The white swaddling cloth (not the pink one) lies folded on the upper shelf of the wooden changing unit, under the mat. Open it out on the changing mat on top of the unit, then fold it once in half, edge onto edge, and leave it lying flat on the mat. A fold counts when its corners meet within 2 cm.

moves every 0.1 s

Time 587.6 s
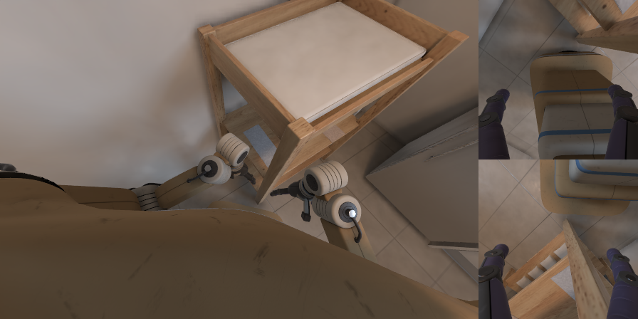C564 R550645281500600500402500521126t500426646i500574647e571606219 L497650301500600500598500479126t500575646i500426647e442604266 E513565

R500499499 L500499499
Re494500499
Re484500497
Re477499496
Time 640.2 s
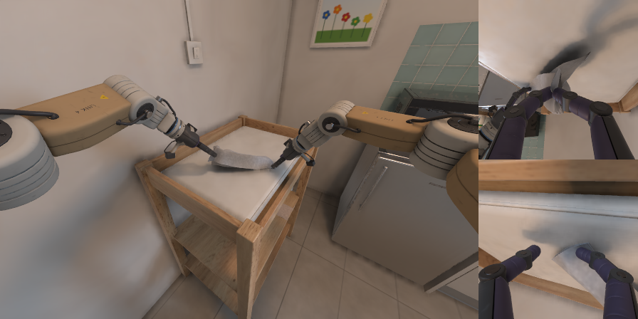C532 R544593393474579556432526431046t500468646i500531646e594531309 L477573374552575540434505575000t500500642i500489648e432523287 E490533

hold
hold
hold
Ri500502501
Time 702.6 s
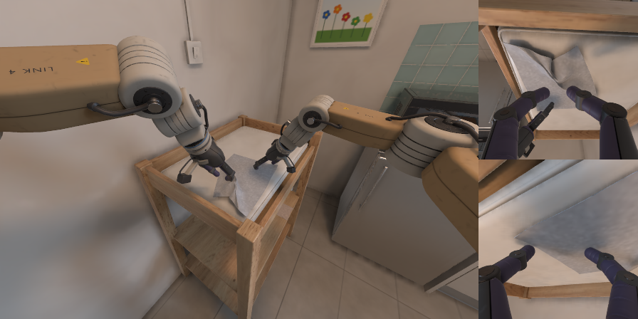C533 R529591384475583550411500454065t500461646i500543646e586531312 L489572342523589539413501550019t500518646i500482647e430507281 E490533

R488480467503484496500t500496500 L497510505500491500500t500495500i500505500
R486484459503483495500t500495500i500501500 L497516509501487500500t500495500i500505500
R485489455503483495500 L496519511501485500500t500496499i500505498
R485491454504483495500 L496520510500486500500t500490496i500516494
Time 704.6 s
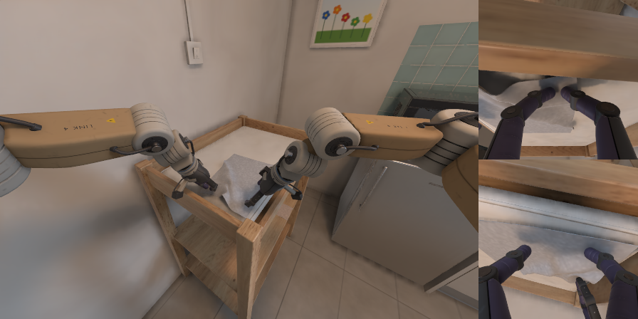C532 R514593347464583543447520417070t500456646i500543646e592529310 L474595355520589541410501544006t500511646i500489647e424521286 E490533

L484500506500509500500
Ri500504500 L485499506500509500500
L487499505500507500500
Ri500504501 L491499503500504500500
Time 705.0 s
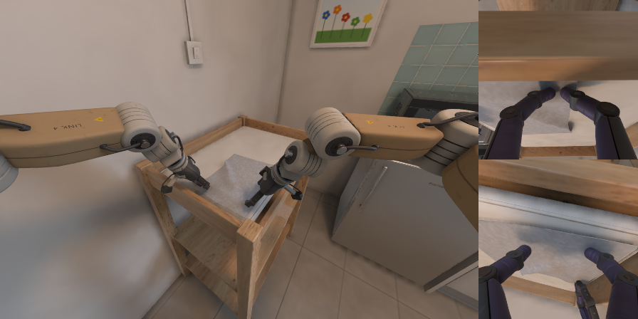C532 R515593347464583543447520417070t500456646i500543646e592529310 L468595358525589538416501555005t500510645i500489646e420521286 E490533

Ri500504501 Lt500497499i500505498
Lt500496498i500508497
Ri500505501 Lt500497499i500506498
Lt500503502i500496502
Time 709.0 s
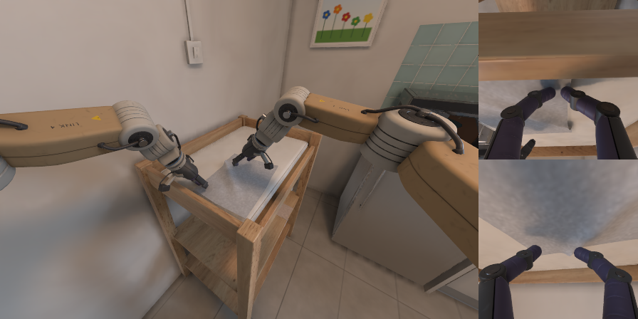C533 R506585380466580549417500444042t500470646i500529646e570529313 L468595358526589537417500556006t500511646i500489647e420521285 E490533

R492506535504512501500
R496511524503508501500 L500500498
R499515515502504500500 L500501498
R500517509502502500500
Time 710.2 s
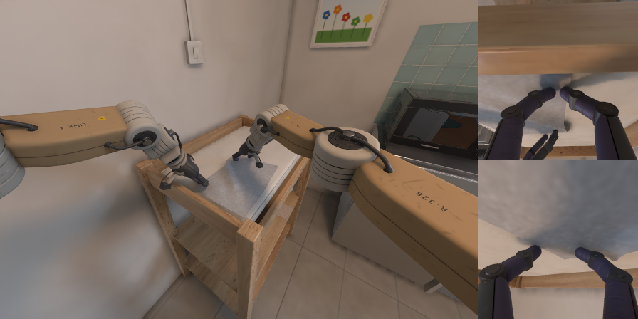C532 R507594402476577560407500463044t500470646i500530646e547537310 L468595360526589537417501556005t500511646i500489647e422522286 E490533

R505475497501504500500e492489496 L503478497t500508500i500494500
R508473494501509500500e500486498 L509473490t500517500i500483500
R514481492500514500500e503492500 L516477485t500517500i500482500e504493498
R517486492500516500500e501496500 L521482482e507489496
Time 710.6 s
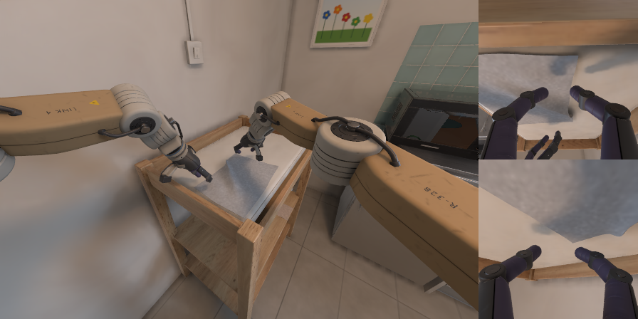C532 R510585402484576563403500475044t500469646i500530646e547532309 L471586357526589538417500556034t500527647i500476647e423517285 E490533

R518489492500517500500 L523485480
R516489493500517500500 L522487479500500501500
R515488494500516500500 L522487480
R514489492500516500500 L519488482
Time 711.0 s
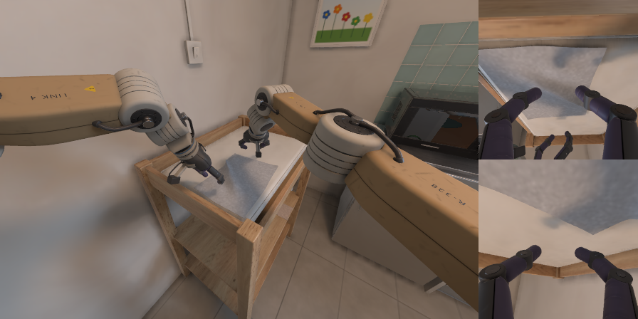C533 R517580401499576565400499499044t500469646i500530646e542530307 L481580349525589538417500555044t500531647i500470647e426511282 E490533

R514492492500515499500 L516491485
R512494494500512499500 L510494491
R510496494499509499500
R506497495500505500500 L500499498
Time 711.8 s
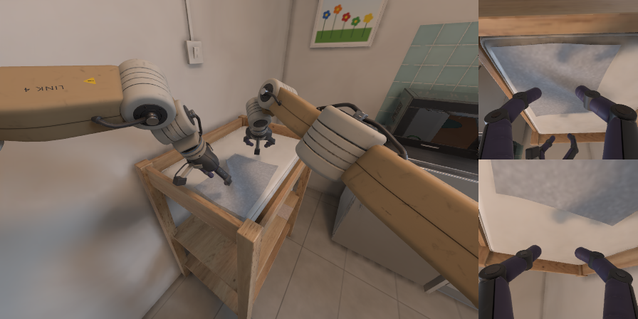C532 R522578400512576564402500519044t500469646i500530646e539527305 L485578346525589538417500556044t500531647i500470647e428510282 E490533

hold
hold
L501499498
hold
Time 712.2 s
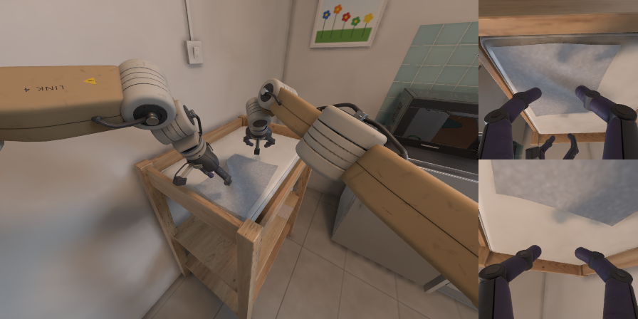C532 R522578400512576563402500519044t500469646i500530646e540527305 L486578346525589538417500555044t500531647i500470647e428510282 E490533

hold
hold
R494505495500506500500 L499506497501501499500
R488513493500513500500 L498514495502502498500
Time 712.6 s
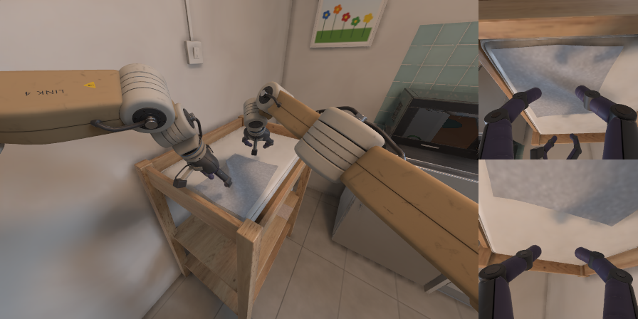C532 R520579399516576563403500524044t500469646i500530646e539528305 L485580345526589538417500556044t500531647i500470647e427510282 E490533

R487519490499515500500 L497518496502502498500
R490520491499513500500 L497520496502502499500
R494522493500509500500e499532503 L499521497
R498522495e503529503 L500521497
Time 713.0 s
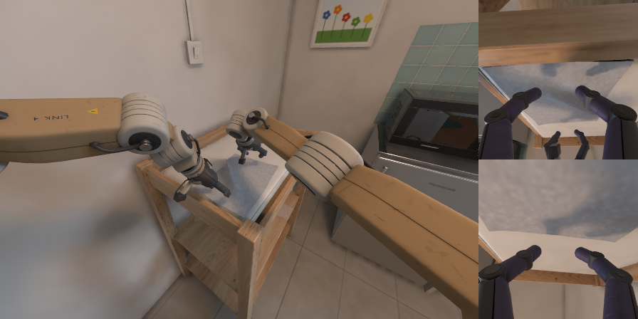C532 R517589397526578558408501540044t500469646i500530646e537538306 L485589344528587540419500558044t500531647i500470647e423516284 E490533

R500519496501501500500e505524504 L501519498
R501516497e505520503 L500516499
R502508497e503513501 L500508499
Re500504500
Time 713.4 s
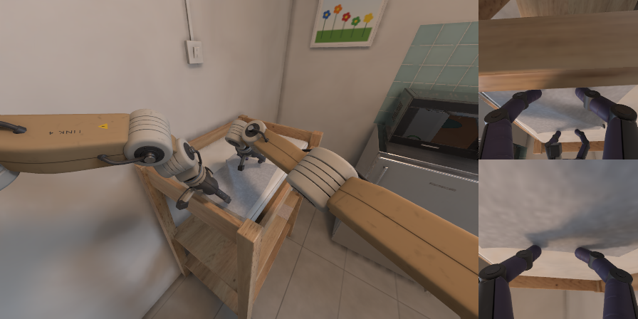C533 R517595397526577558409500540044t500469646i500530646e539546307 L485595344528587539419500558044t500531647i500470647e422520285 E490533

L500499498
Lt500500499
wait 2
R502499496 L500500499
R502500497 L500501499
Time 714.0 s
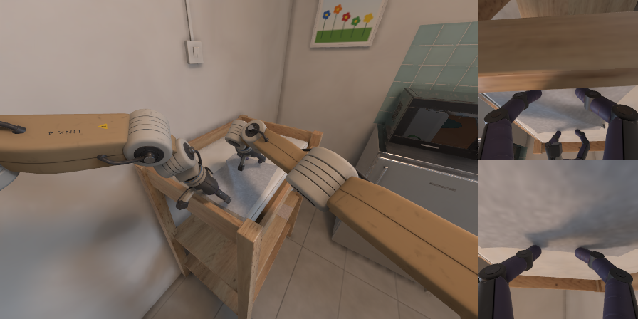C532 R517595397526577558408500540044t500469646i500530646e539546307 L485595344528587539419500558044t500531646i500470646e422520285 E490533

R502501498 L500502500
R502501498
R503501497
R505501498500501500500i500501501 L500501499500499500500t500500501
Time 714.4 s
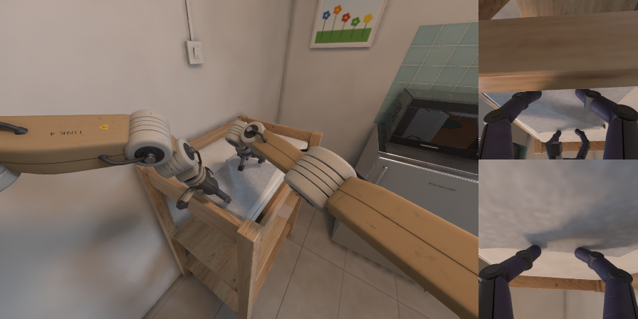C532 R517595398526577558408500540044t500469646i500530646e538545307 L485595344529587539419500558044t500531646i500470646e422520286 E490533

R506501498500502500500
R506500498500502500500 L501502499500498501500
R507500498500502500500 L501502499
R507500498 L501502499500499500500i500500501
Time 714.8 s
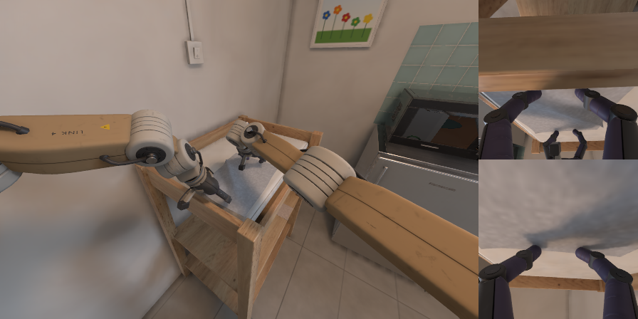C532 R518595399527577558409500542045t500469646i500531647e537545306 L485595345527587540418500557044t500530646i500470646e423520286 E490533

R507500497500502500500 L500502499500499500500
R507500497i500499500 L500501499499498500500
R507500498500502500500
R507500498499502500500i500498500 L501502499500498500500
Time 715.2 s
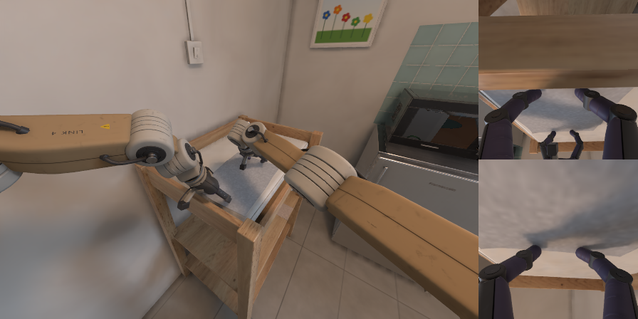C532 R520595399528577557410500544045t500470646i500531647e538545306 L485595345527587540416500555043t500530646i500470647e423520286 E490533

R506500497
Lt500501500
hold
hold
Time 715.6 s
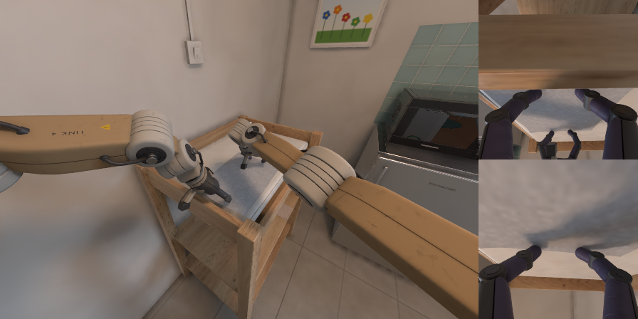C532 R521595399528578556411500545044t500470646i500530647e537545306 L485595345527587541416500554043t500530646i500470647e423520286 E490533

Ri500498500 L500502498i500499500
R503501496
R503502496t500505500i500494500 Lt500495500i500505500
Ri500495500
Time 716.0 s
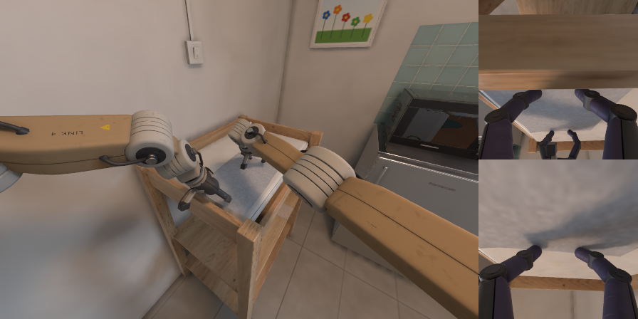C532 R521595399528577557411500545043t500470646i500530647e537545306 L485595345527587541416500554043t500530646i500470647e423520286 E490533

Rt500505500i500495500 Lt500495500
R503501496t500505500i500495500 Lt500494500i500505500
R502501496500501500500t500505500i500495500 Li500505500
Rt500505500i500494500 Lt500494500i500505500
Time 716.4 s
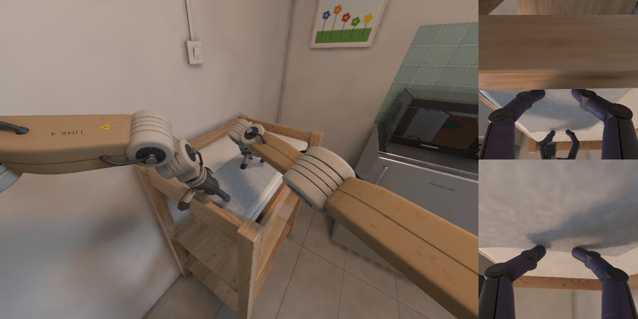C532 R521595399529577557411500546034t500475646i500526647e537545306 L485595345527587541416500554034t500526647i500475647e423520286 E490533

Rt500506500i500494500 Lt500494500i500505500
R502502496i500494500 Lt500493500i500506500
Rt500506500i500494500 Lt500493499i500506500
Rt500507499i500494499 L501502497t500493499i500506500
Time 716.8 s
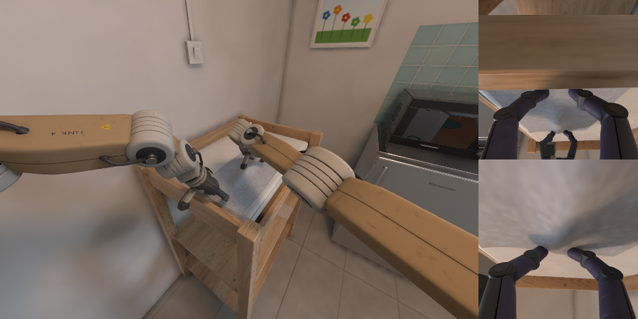C532 R521595399530577556411500546023t500479647i500519647e537545306 L485595345526587542416500554023t500520647i500481647e423520286 E490533

R501501497t500507499i500494499 Lt500493499i500506500
R501501497t500507499i500494500 Lt500494500i500506500
Rt500506499 L500502499t500494500i500506500
Rt500506500i500495500 Lt500494499i500506499
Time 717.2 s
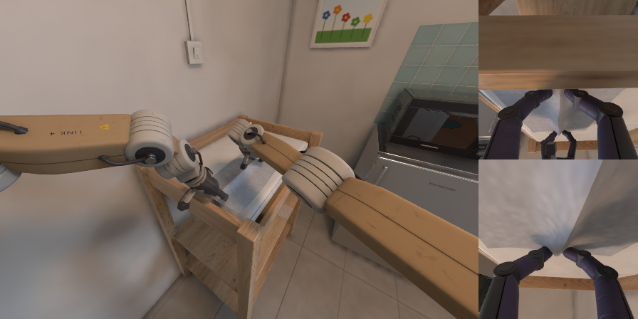C532 R521595399529577556411500546011t500486646i500513647e537545306 L485595345527587541416500554014t500516647i500485647e423520286 E490533

Rt500505500i500494500 L501502498t500493499i500507499
Rt500505500i500494500 Lt500493499i500507499
Rt500506500i500494500 Lt500495499i500502499
Rt500506499i500494499 Lt500491496i500513495
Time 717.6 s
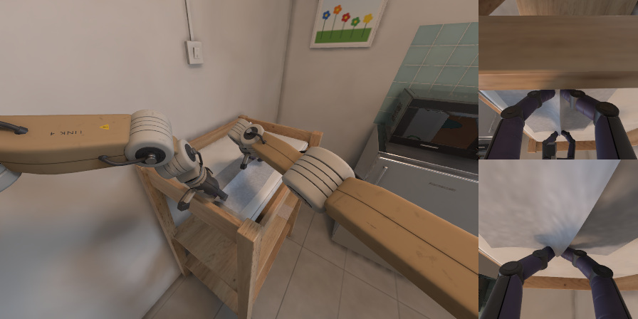C532 R521595399529577556411500546002t500490647i500509648e537545306 L485595344527587541416500554007t500512647i500488647e423520286 E490533

Rt500507499i500493499 L501501498t500483492i500524488
Rt500507499i500493499 Lt500479489i500531482
Rt500506498i500492497 L500501499
Rt500515493i500479490
Rt500523487i500468481
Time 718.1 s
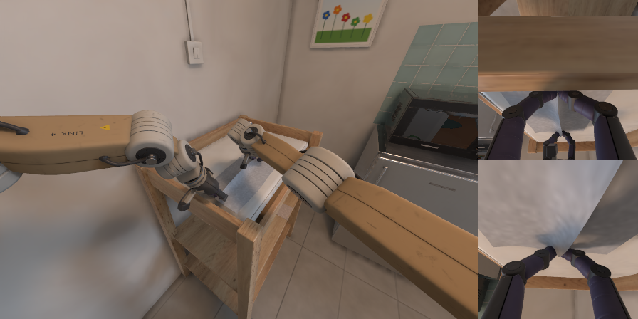C532 R521595399529577556411500546000t500491648i500508648e537545306 L485595344527587541416500554000t500508645i500491646e423520286 E490533

R502501496t500525486i500466478
hold
R502501496
L500501499
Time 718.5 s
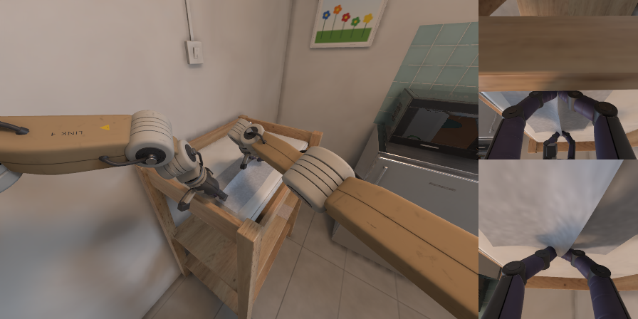C532 R521595399529577556411500546000t500492647i500507647e537545306 L485595344527587541416500554000t500508645i500491646e423520286 E490533

hold
hold
hold
R502493496t500530481i500459470e505504503 L500493499t500475485i500537475
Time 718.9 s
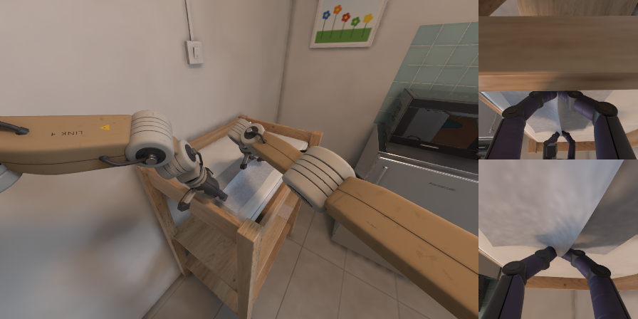C532 R521595399529577556411500546000t500492647i500507647e537545306 L485595344527587541416500554000t500508645i500491646e423520286 E490533

R502484496t500532479i500457467e508503504 L500483499t500474484i500539473
R502473496e505495503 L501472499t500476485i500536475
R502466496t500529482i500460471 L501465499t500481490i500529483
R502463496t500527484i500463475 L500462500500500501500t500487494i500521490
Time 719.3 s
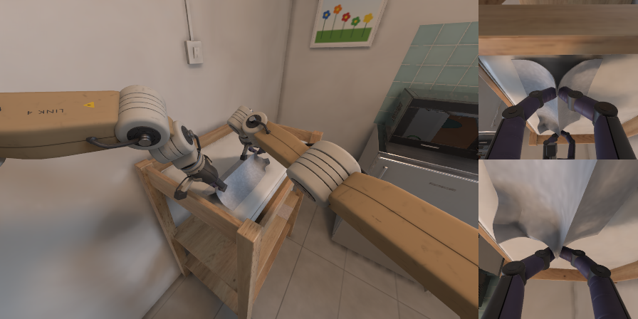C532 R521583399529577556411500546000t500492647i500507647e539543307 L485583344527587541416500554000t500508645i500491646e423515284 E490533

R502462497501501502500t500524486i500467479e500482500 L500462501501501502500t500488494i500519490
R503464498503502505500t500519491i500474486e510496505 L499464503503502505500
R505469499505503507500t500518491e516505508 L498469505505503508500
R506477501508504510500t500521489i500471483 L497477508508504511500
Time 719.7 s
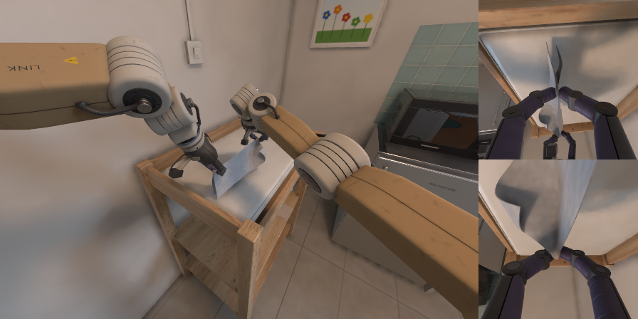C532 R521569400524576560413490548000t500492647i500506647e542540308 L484569347520587545418490557000t500508645i500491646e428506280 E490533

R506488501509505512500t500524486i500467479 L495486509509505513500
R505493502510505513500t500526484i500464475 L495491510510505513500
R504495503511505513500t500529482i500461472 L494494511511505513500
R503496503511506513500t500531480i500458468 L493496511511505513500
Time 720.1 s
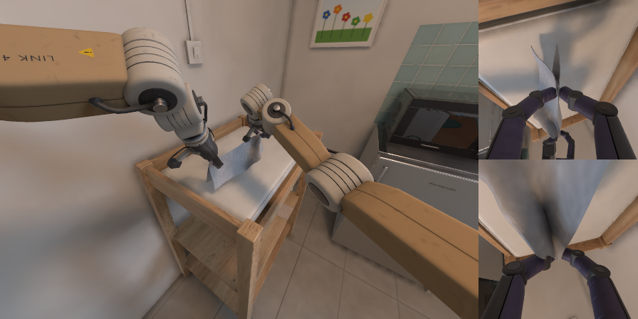C532 R523566402515570569421466551000t500494646i500506646e550551311 L481566352508582557427466559000t500508645i500491646e434502277 E490533

R502498504511506513500t500527483i500461472 L493499512511505513500
R502500505511505512500t500526484i500462474 L493499513511505512500
R502500505511506512500t500520488i500469481 L493500515512506512500t500486493i500521489
R502500506511506512500t500515493i500477488 L492500515512506512500t500487494i500520490
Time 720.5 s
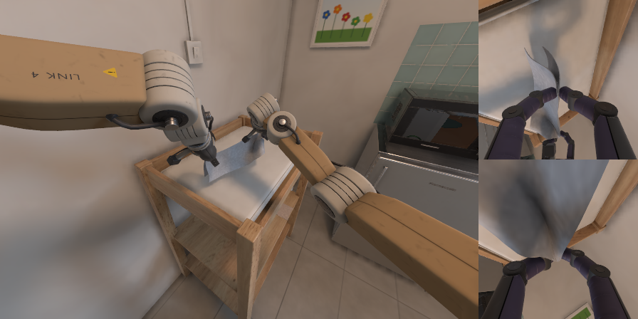C532 R524566405509561579434444551000t500494646i500506647e556560311 L478566359499572569440444558000t500508645i500492646e438502277 E490533

R501501507512506511500 L491502515511506511500t500486493i500521489
R500502506511505509500i500477488 L491502514510505509500t500483491i500525486
R500502504508504507500 L493501511508504507500t500484492i500524487
R500500501505503504500t500515492 L496500505505503504500t500487494i500520490
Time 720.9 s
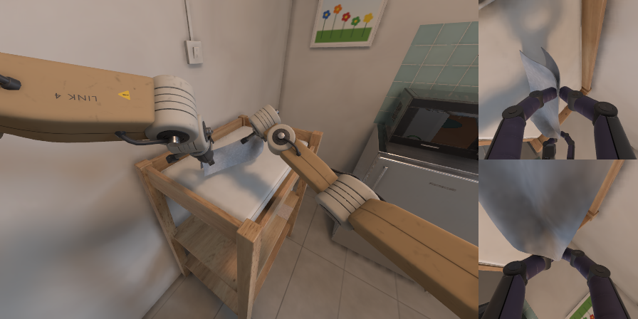C533 R524567408508551586445430547000t500494646i500506647e559565310 L475567365496563578452430554000t500508645i500492646e439504278 E490533

Lt500488494i500519491
L499499498501500500500
hold
hold
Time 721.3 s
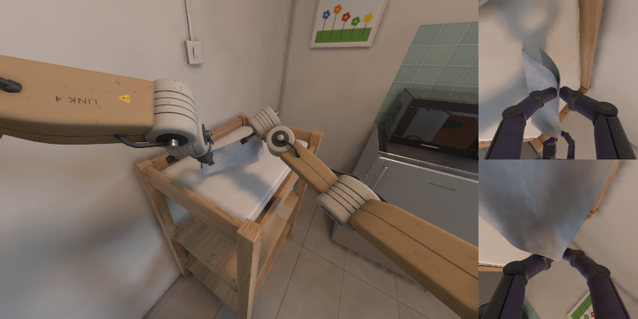C532 R524567408509550586446430546000t500494646i500506647e560565310 L475567366496562579453429553000t500508645i500492646e438504278 E490533

hold
hold
hold
R500498499
